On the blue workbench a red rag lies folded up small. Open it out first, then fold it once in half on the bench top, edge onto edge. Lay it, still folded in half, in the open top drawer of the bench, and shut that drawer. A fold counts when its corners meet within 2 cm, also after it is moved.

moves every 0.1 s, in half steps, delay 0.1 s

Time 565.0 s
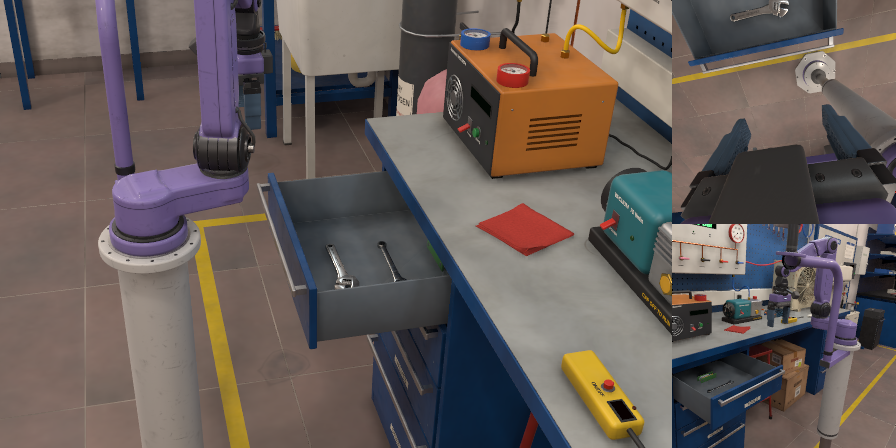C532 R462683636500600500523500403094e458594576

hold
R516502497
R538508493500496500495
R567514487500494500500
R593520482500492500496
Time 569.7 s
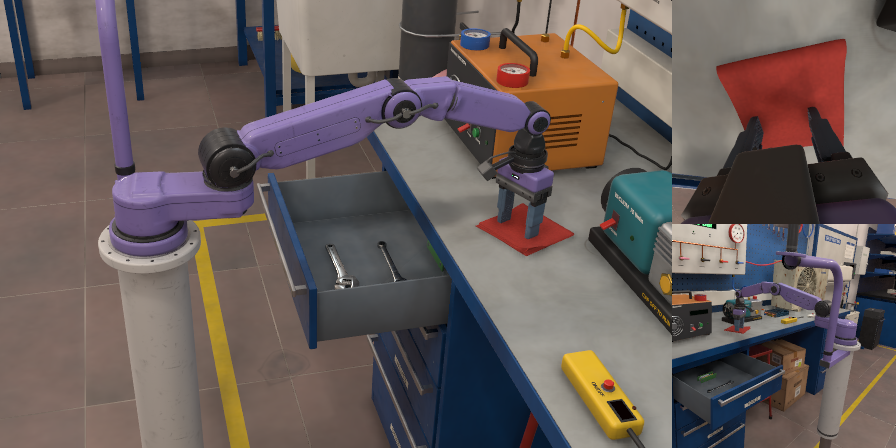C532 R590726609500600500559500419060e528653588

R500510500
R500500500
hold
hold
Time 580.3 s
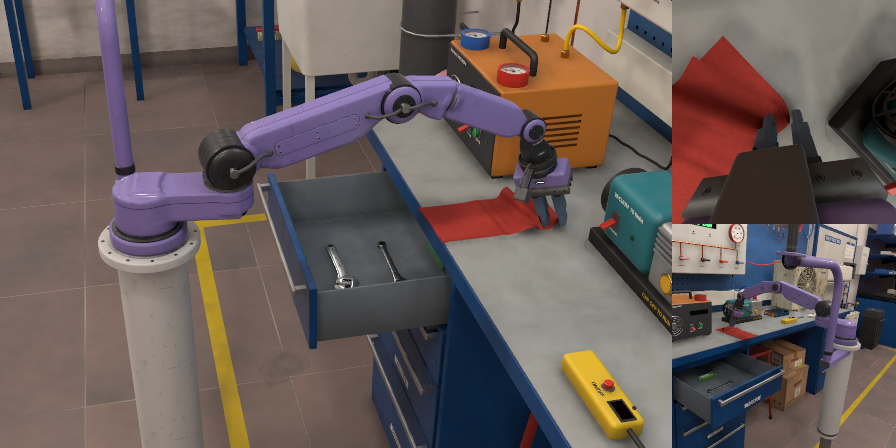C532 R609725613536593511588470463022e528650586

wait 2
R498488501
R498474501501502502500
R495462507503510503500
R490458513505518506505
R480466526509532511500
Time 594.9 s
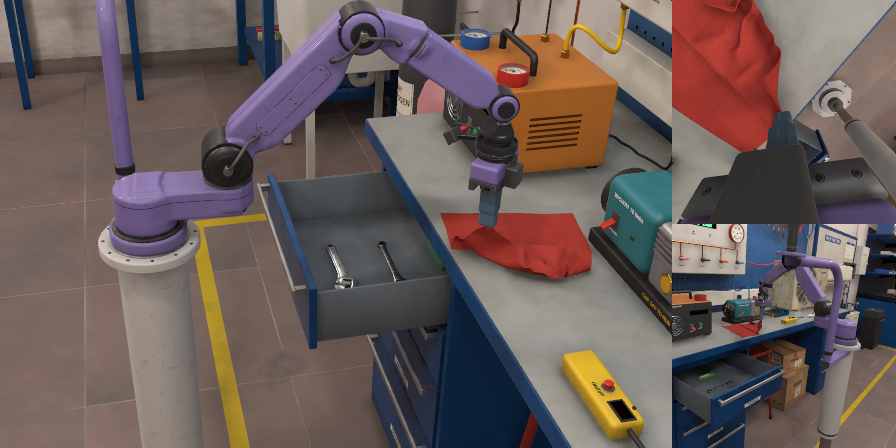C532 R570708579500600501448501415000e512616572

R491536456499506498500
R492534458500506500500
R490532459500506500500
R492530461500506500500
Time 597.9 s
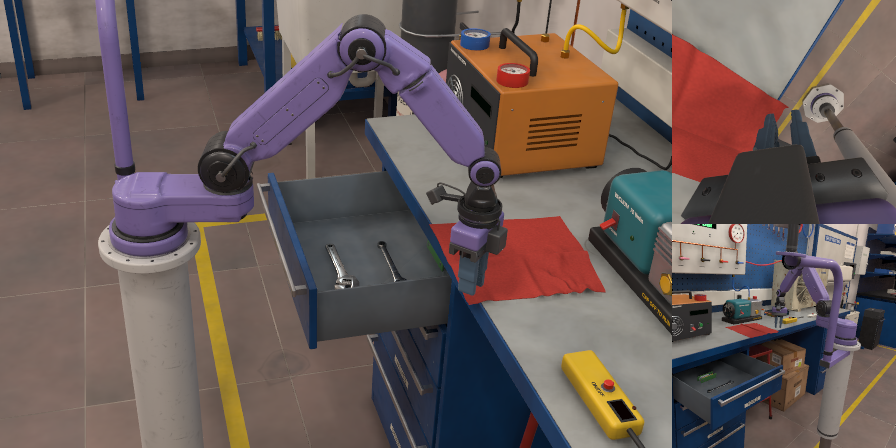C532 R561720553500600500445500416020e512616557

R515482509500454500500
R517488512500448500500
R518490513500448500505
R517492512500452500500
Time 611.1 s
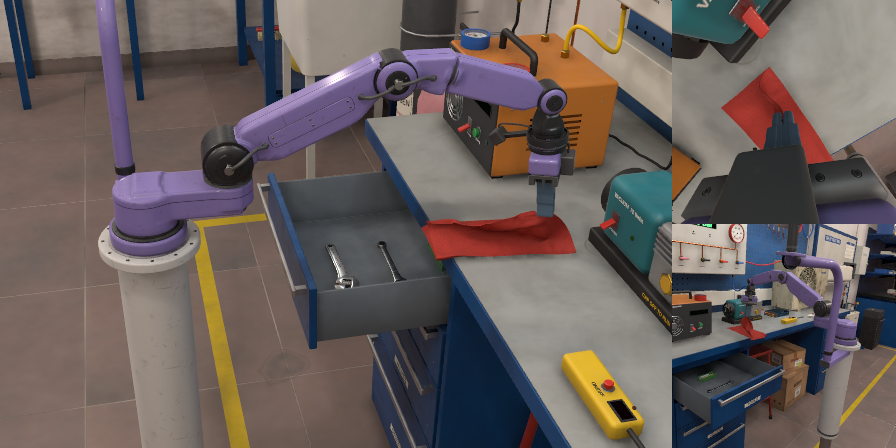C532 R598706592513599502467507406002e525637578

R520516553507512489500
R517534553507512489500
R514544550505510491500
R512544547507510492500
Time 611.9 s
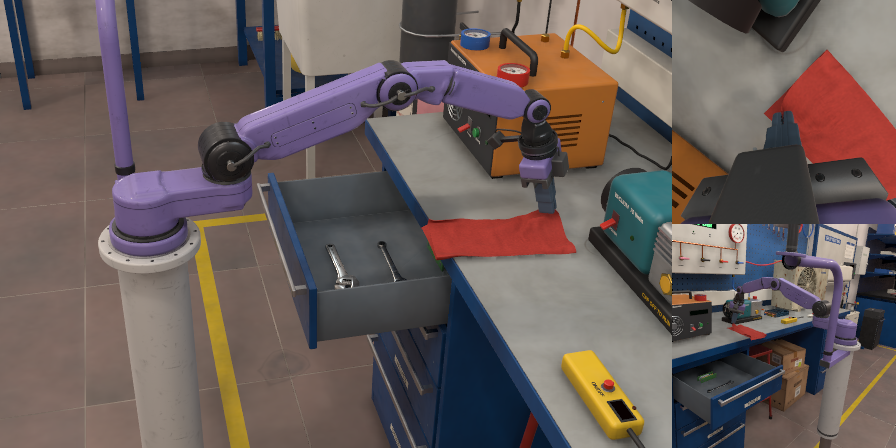C532 R604718613527596508455520413002e526646589

R505516519503504497500
R502510512
R502504506502502499500
R500500500
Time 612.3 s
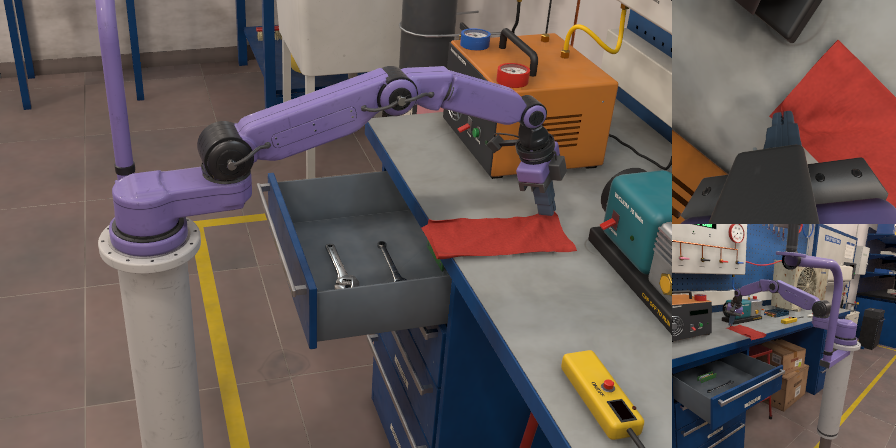C532 R605721617529595509453523415002e527649592

R499500498500500500500
hold
hold
R504504505500500497500
R509508511502500496500
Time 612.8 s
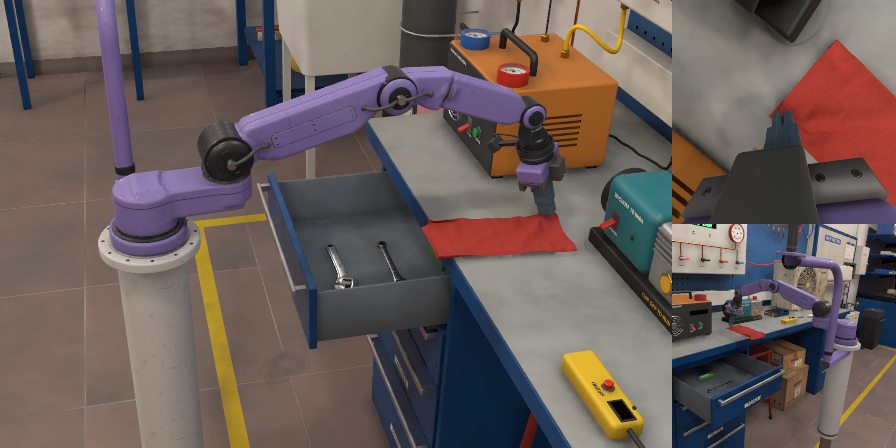C532 R605722617529595509453523415002e527649592

R512512518503500495500
R515514522504500492500
R519510521504500489500
R522504518504500489500
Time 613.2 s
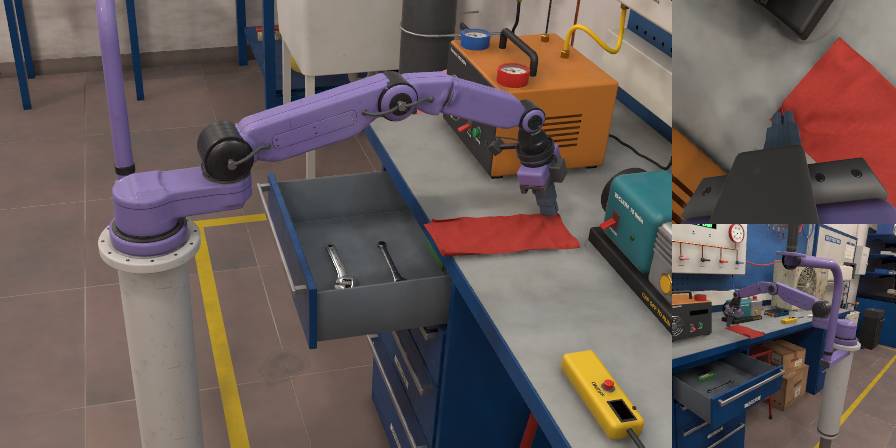C532 R608724620534594511454527415002e527653593

R521500517504500492500
R517502515503500495500
R513502510503500495500
R511500507
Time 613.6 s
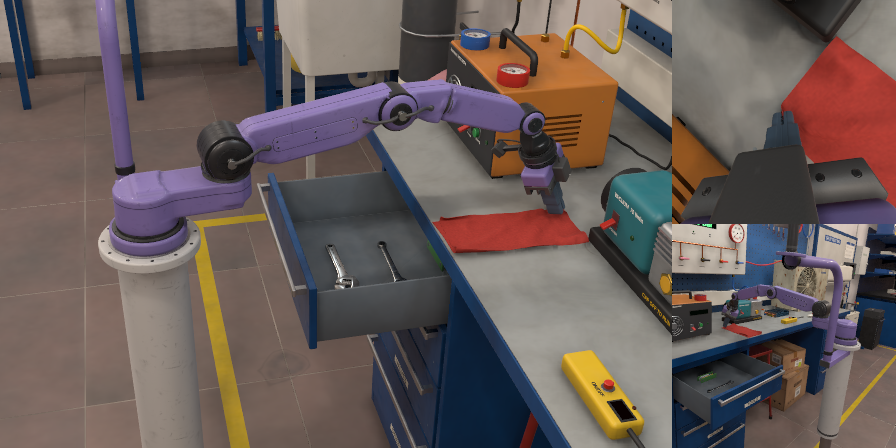C532 R612725624539591514456532416002e527658594

R505500503500500497500
hold
hold
hold
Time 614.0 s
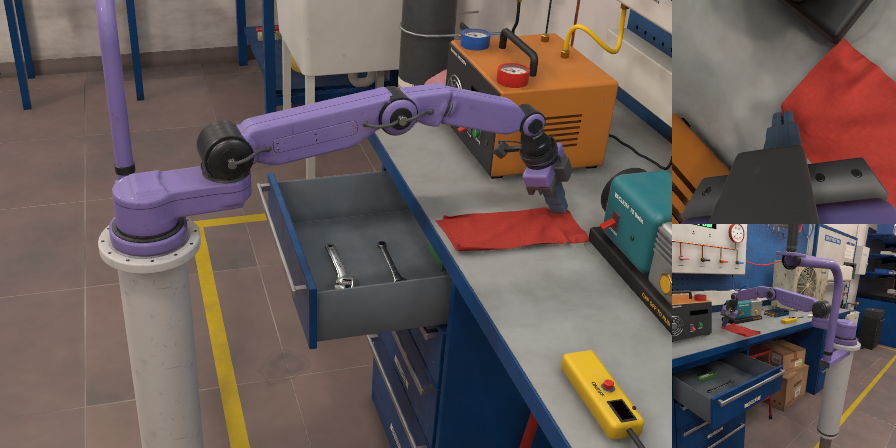C532 R613725625541590514456533416002e527660595

R500500500500500500518
hold
hold
hold
hold
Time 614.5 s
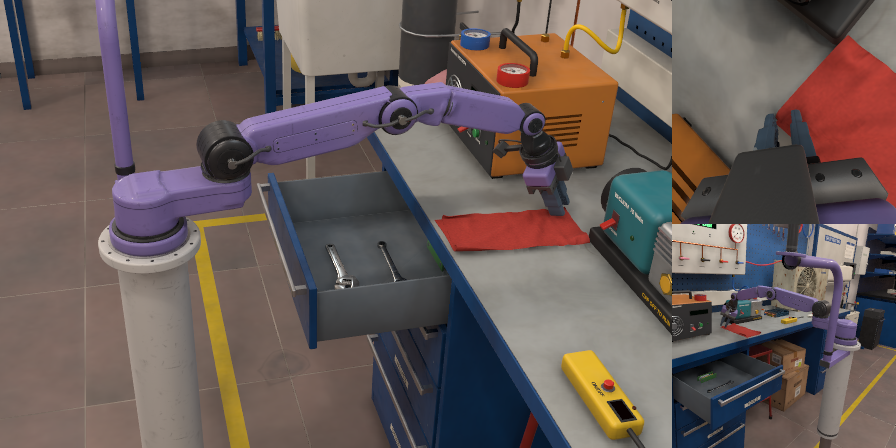C532 R614724625542590514457533416020e527660595

hold
R499492498
R496480498
R492468496497494503500
R486462496494486505505
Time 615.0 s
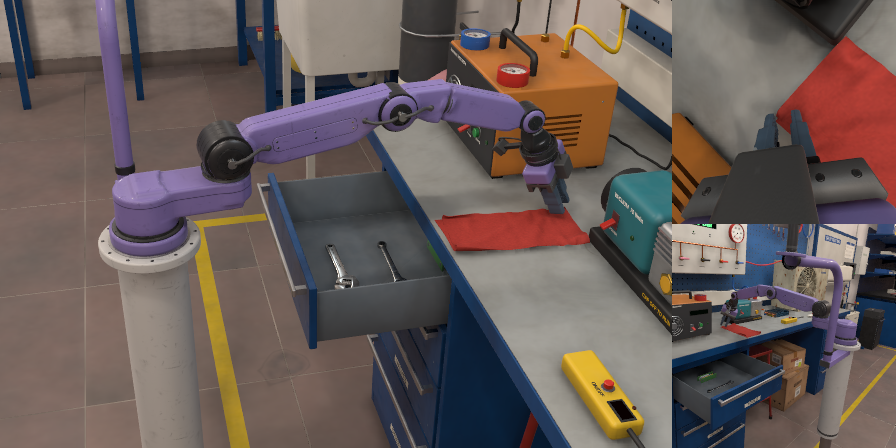C532 R613721624541590514457533416020e527655594

R477466490488476507500
R470474485485470510509
R470480485483470511500
R472486487485470510510
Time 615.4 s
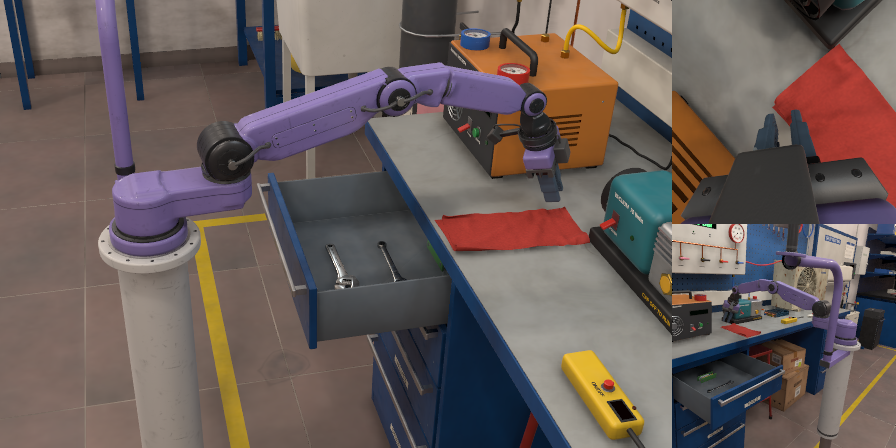C532 R608715622534593513470524408020e526650593

R477490490488476507500
R484492493491484505500
R492496499495492504500
R499498498
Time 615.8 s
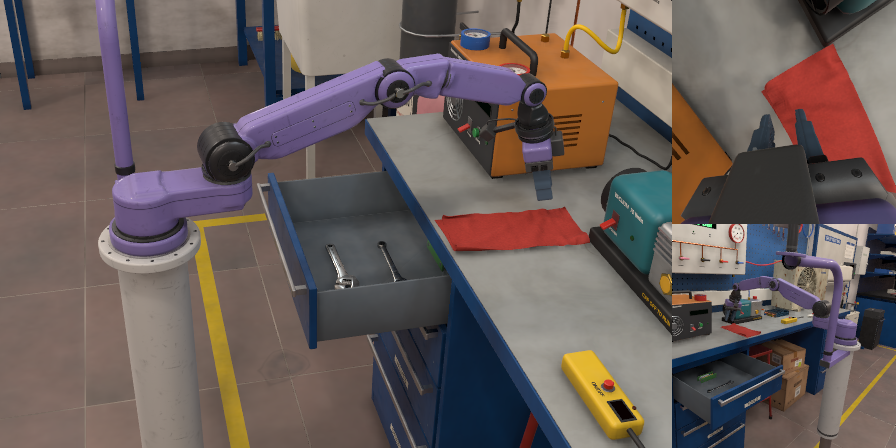C532 R603713620527596509486513402030e525646593

hold
hold
R485502494497482500500
R468502489494460502505
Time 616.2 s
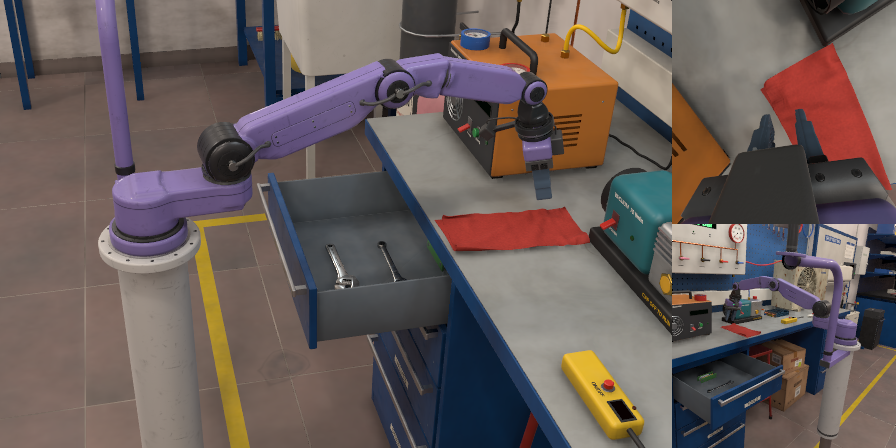C532 R603712620526596509487513402030e525647593

R452500482490438503500
R438500478487422503508
R433498474485416504500e479450468
R433500474484414505511
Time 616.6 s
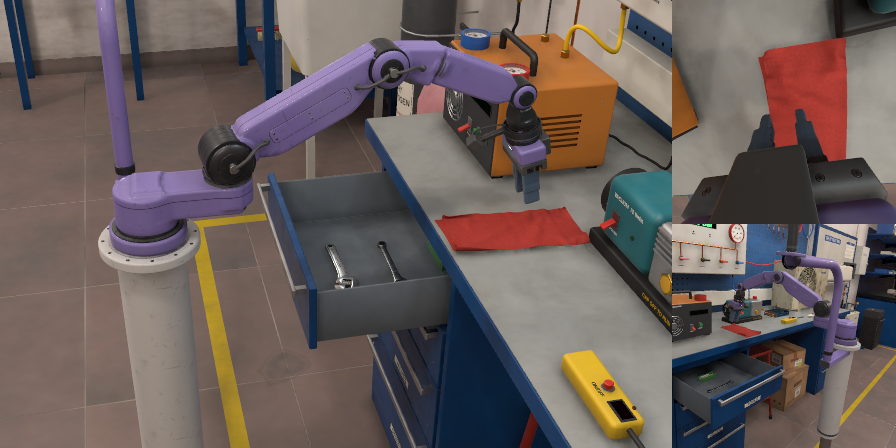C532 R593713616520597512530506405030e522635588

R433502471485412507500
R432500473487412506504
R433500471485414504500
R435500473485414504500
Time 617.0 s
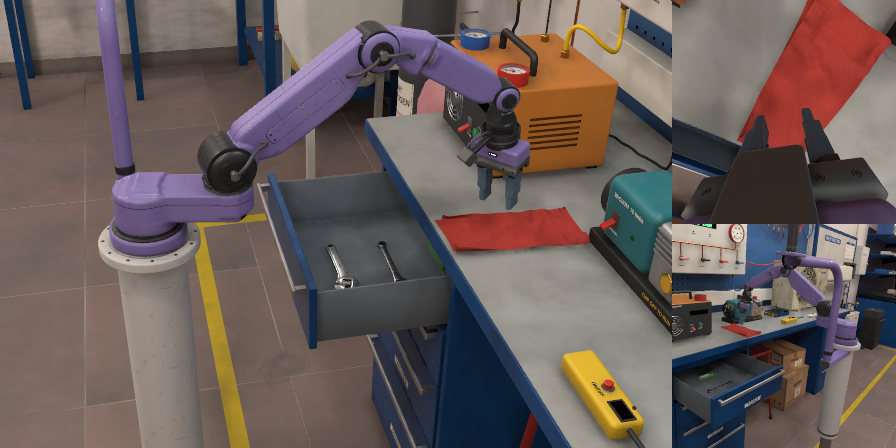C532 R578713610508599510583499444045e517626582

R442500475487422506500
R450500476488434504503
R462500482493450503500
R476500489494466502500
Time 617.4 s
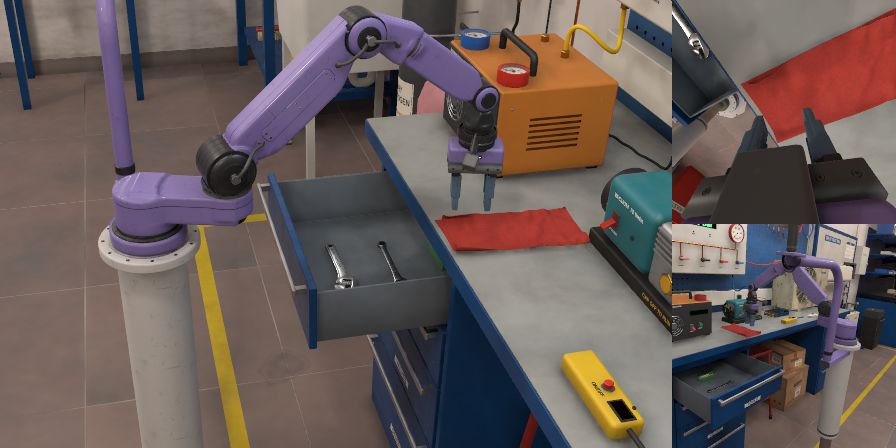C532 R565713604501600503600499500048e511620580

R488500494496482501500
hold
hold
hold
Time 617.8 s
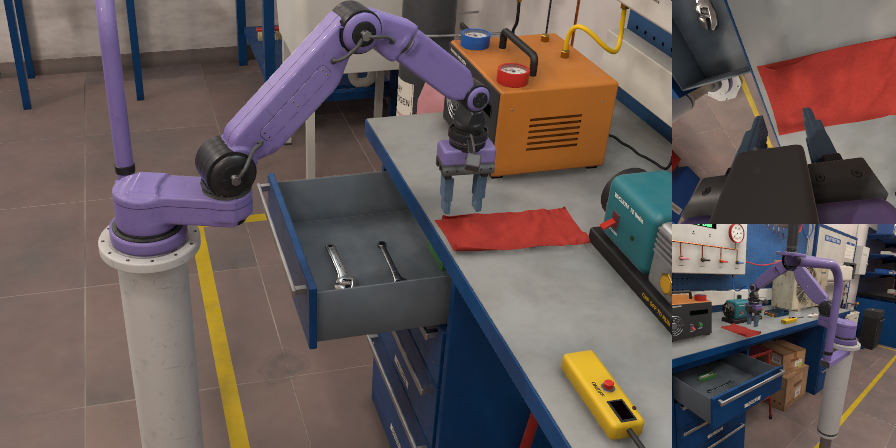C532 R561712603500600500599500516048e510618580

R492512512502514499491
R483524527500528497472
R471536541499542493500
R466544548499548493478
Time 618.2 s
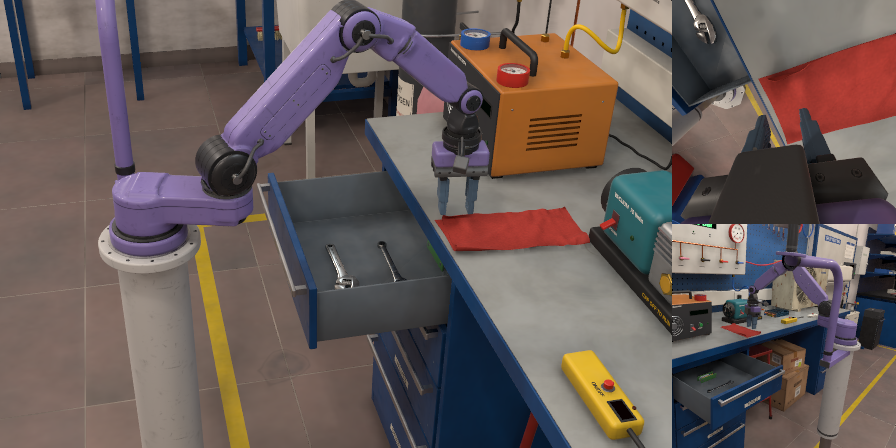C532 R559716607502600500600498502024e509619582

R472542538501534494500
R482536522500516497500
R490528513500506500500
R495518509500502500500
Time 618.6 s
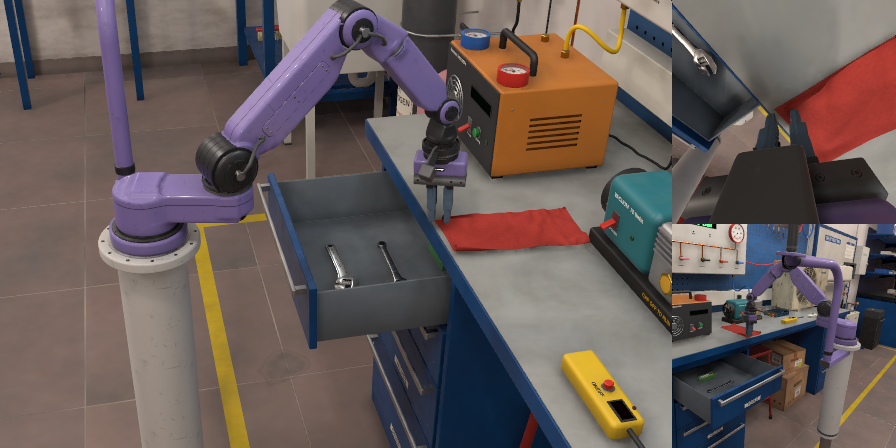C532 R553725614506600499598494480018e509620589

R498512504
R500510503
hold
hold
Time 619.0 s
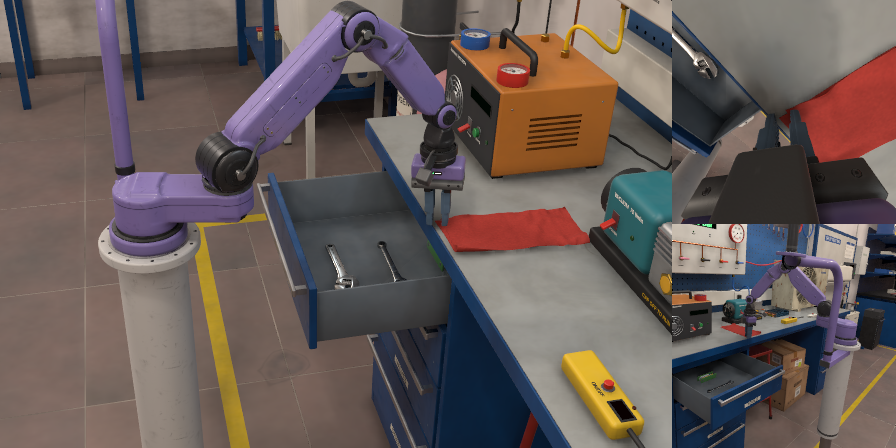C532 R553727615506600499598494480018e509622591

hold
R499502498500500500482
hold
hold
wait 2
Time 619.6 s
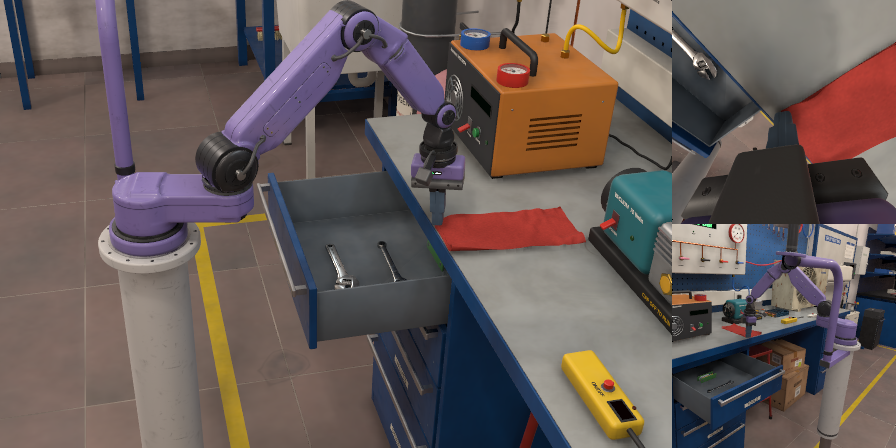C532 R553727615506600499598494480000e509622591

hold
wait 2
R500500500500500500500
hold
hold
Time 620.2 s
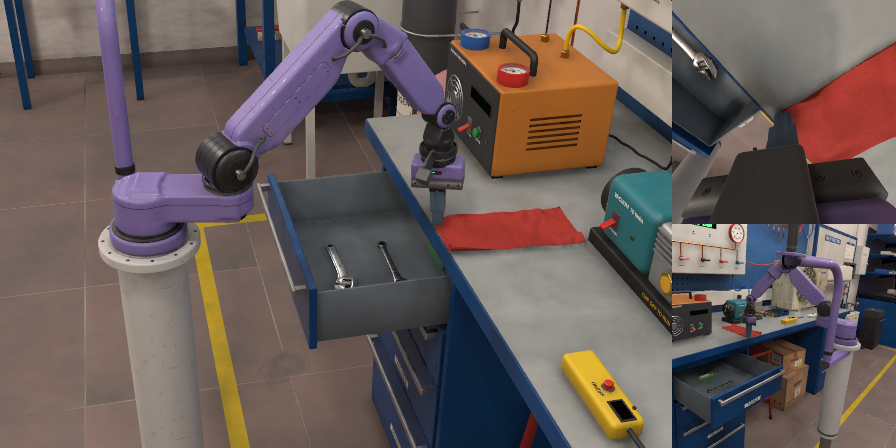C532 R553727615506600499598494480000e509622591

hold
R500500500500500500522
hold
hold
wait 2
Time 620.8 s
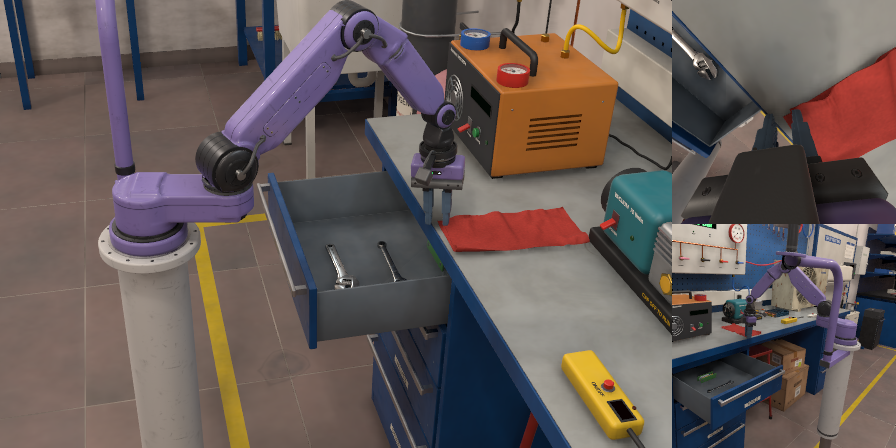C532 R553727615506600499598494480022e509622591

hold
R500488500
R502474499500502503500
R512462496501512504503
R523454494501524504506
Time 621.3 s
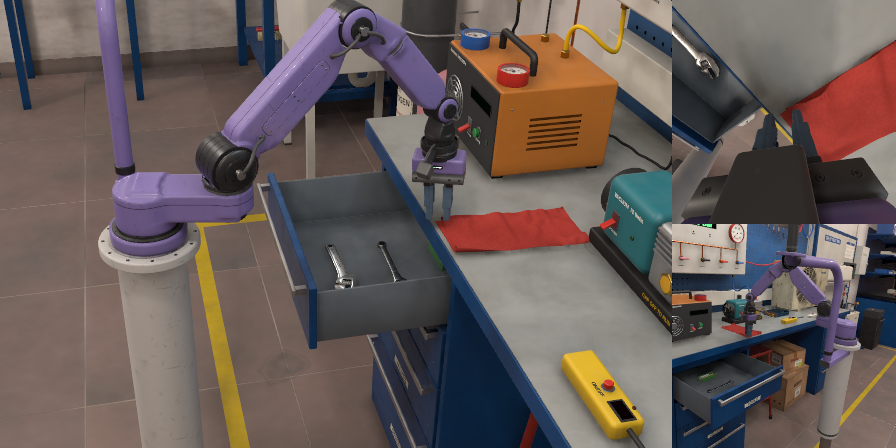C532 R553723615505600499597495478022e508620590

R532458492501534504500
R535468492502538506508
R529478495502532506500
R519486495503522503500
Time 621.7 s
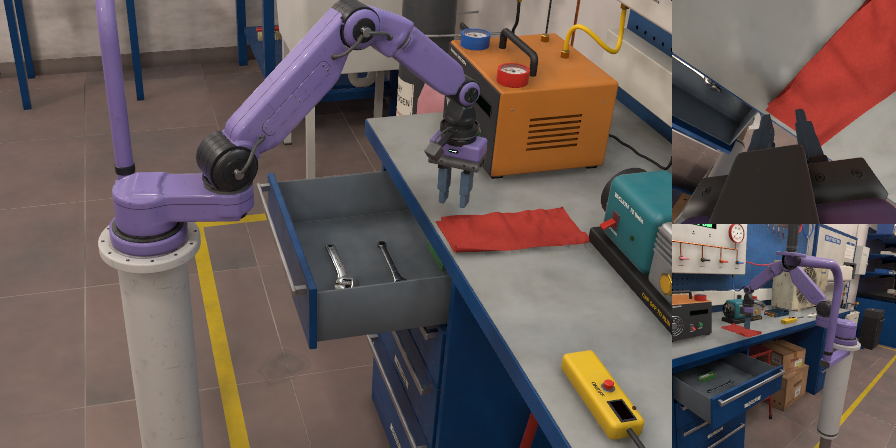C532 R560714613501600500589499454030e510620588

R510492497
R504498499500502500500
hold
R500500500
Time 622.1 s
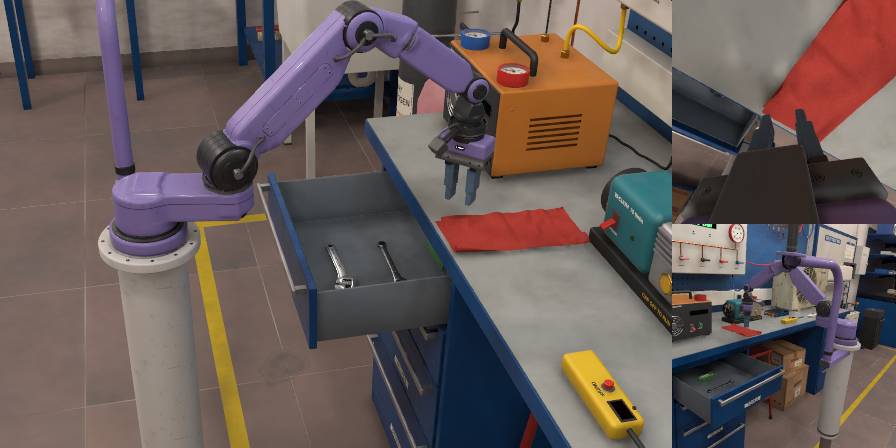C532 R562713613500600500585500448030e511621587

R499500498500498500503
R499502493500484500500
R497502484500468500510
R496504475500450500500
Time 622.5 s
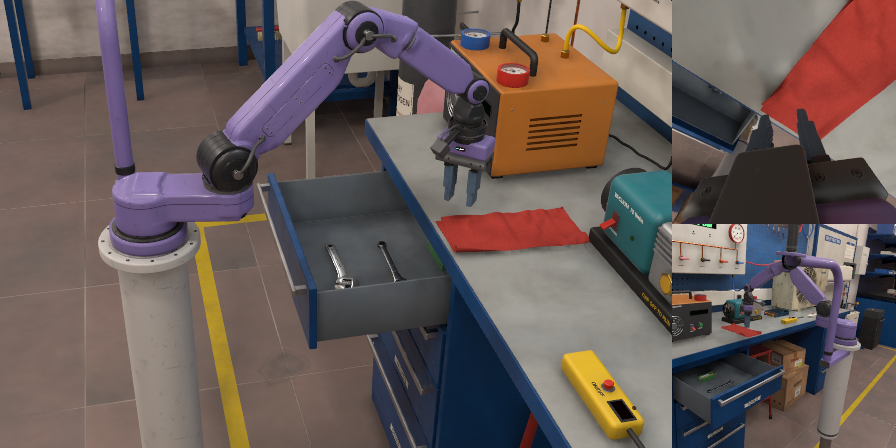C532 R562713612500600500589500455040e511621587

R493506469500436500506
R495506468500436500500
R494506474500444500500
R495504478500456500500
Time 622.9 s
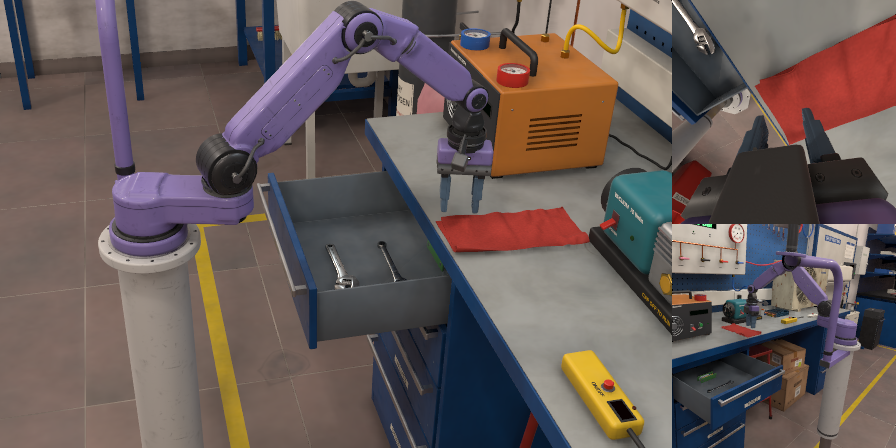C532 R561714605500600500600500499046e511619582

R496504485500470500500
R499502493500486500500
R500500497500496500503
hold
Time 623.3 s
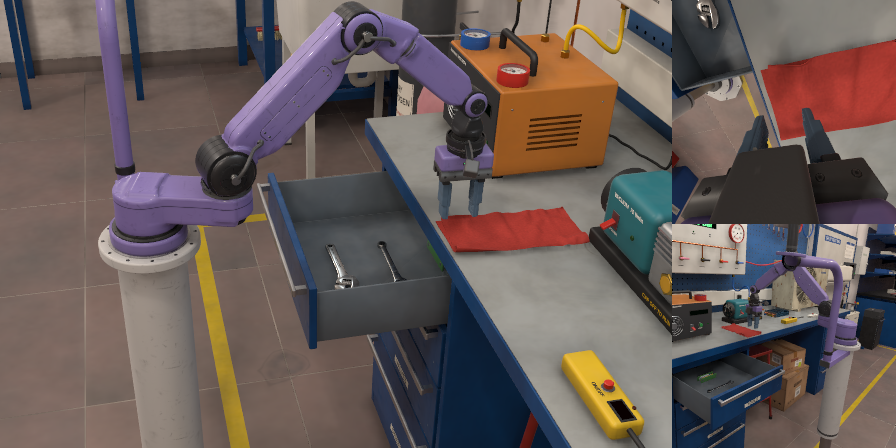C532 R560715603500600500598500518046e510619580

hold
hold
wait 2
R523502510501502494491
R549502517502502490474
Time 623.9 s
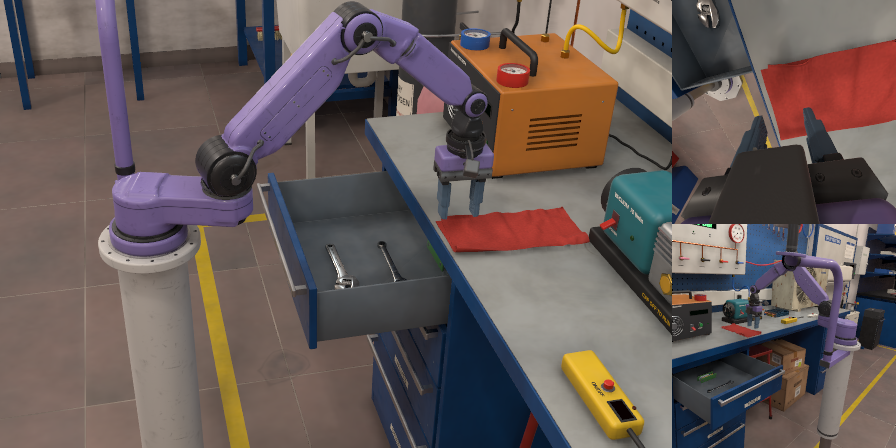C532 R560715603500600500598500518049e510619580

R575504527506504485500
R596506533508504481460
R603506536507504479460
R606508536508504478481
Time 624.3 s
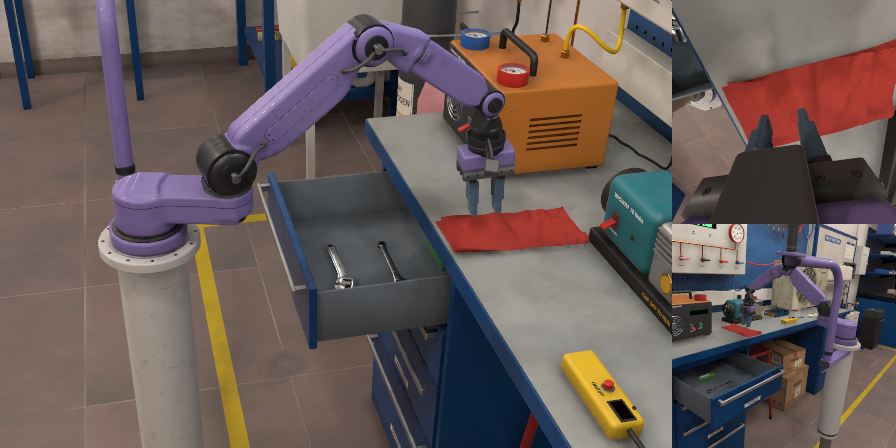C532 R576716608510599504598489515019e516626583

R604514540510506474500
R602520541512506470500
R599526544512504467500
R593530543512504467500
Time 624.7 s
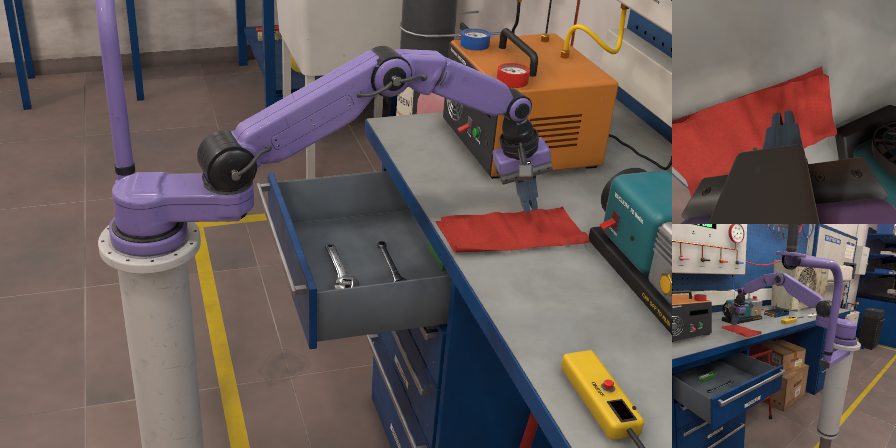C532 R599719617529595510595470510000e524641587

R571526538510504474500
R548518528507502484500
R528512519504500492500
R516510510
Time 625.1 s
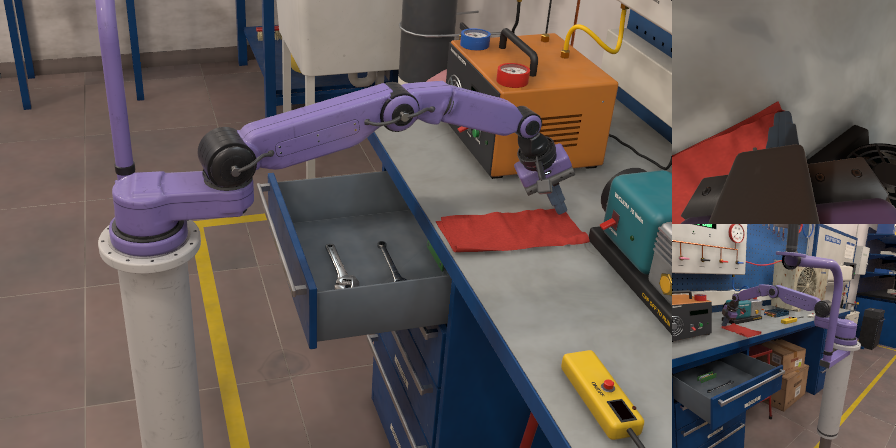C532 R615724625546587516588453505000e528658592

R509506508
R504506505
hold
hold
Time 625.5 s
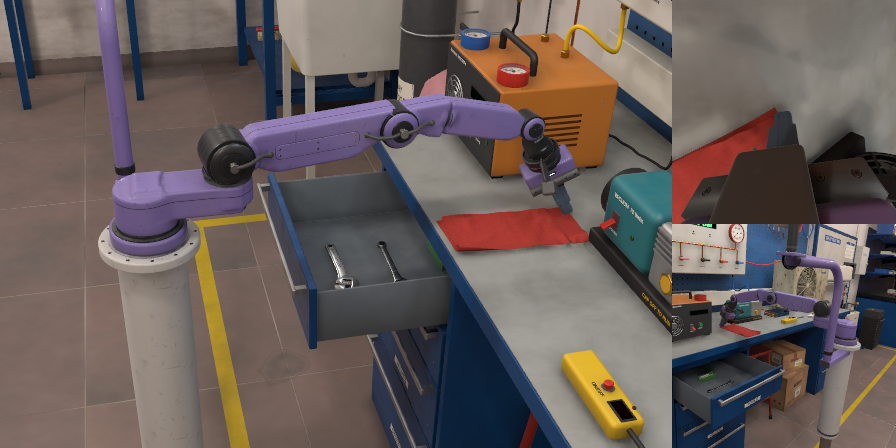C532 R617725626547587516587451505000e528666594

R493492498
R484478493500498503510
R466466483496498511509
R444462475492496519519
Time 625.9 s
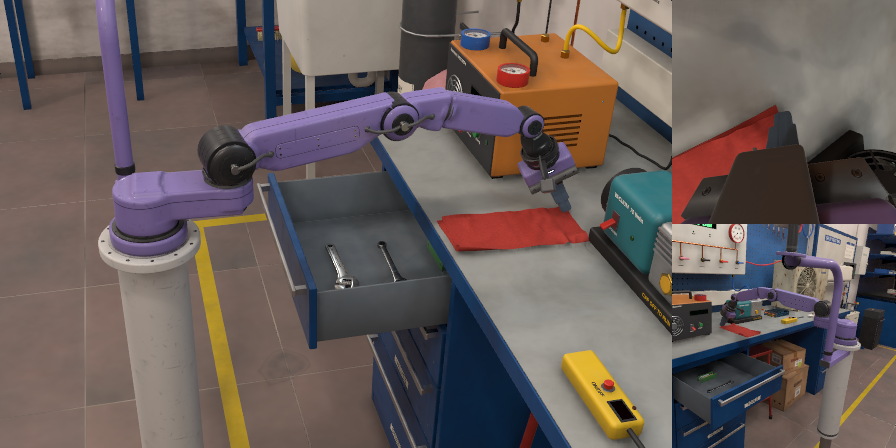C532 R616723626546587516588452505000e528659592

R424464466488494527500
R411472456485492532519
R403480455485492532500
R403488455488494530509
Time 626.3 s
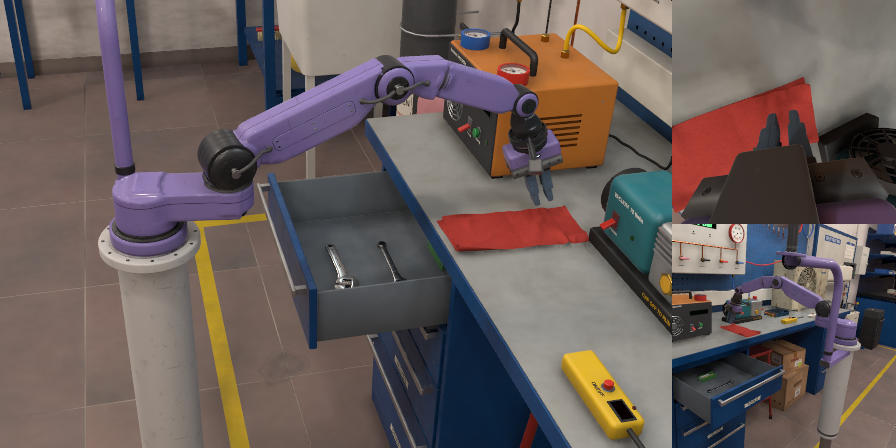C532 R600716619529595510595470513029e524642588

R401496459490498526500
R402502461492498522507
R410502464494498518500
R424502469495498517503
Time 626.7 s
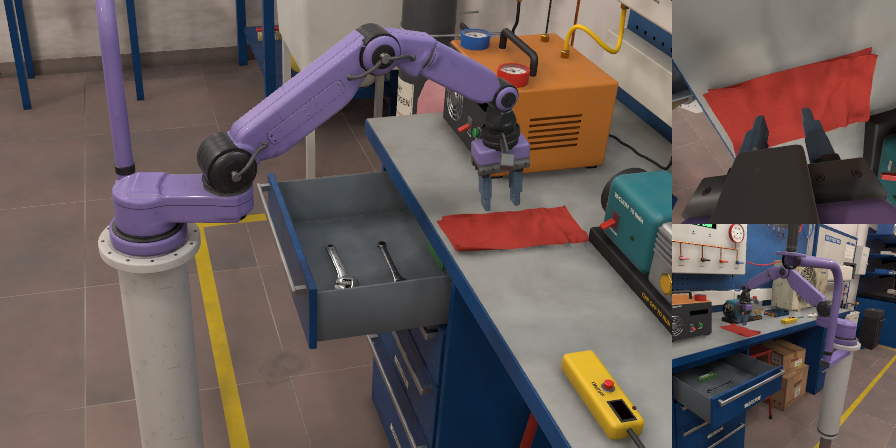C532 R578714609510599504598490517045e517627584

R441502478496498514500
R459502484496500508500
R480500491498500504500
hold
